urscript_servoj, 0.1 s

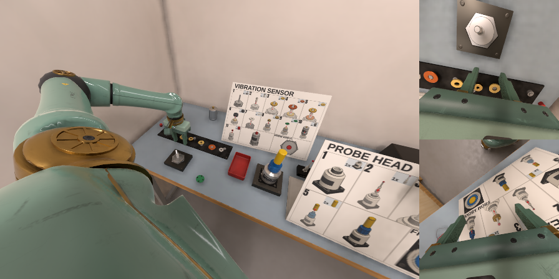R joints 121 33 -119 80 -96 97 -173, 547 -226 250, 0 0 -100, -5 100 0, 110. L joints 64 93 -83 106 106 -78 59, 328 517 54, 0 0 -100, -39 92 0, 46. Torso joints 367. Base. Head 48 45. Camera 110 61 546, 47 53 -71, 74 -67 0
servoj([2.1151, 0.5710, -2.0740, 1.3964, -1.6674, 1.6864, -3.0109]) # right
rq_move(0) # right
servoj([1.1087, 1.6221, -1.4453, 1.8526, 1.8554, -1.3564, 1.0352]) # left
rq_move(149) # left
set_torso([0.367])
set_base([0.000, 0.000, 0.0000])
set_head([0.8360, 0.7839])

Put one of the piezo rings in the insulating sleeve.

servoj([2.1147, 0.5704, -2.0741, 1.3953, -1.6672, 1.6868, -3.0115]) # right
servoj([1.1123, 1.5770, -1.4295, 1.7277, 1.8907, -1.3711, 0.9534]) # left
set_base([0.000, 0.000, -0.0003])
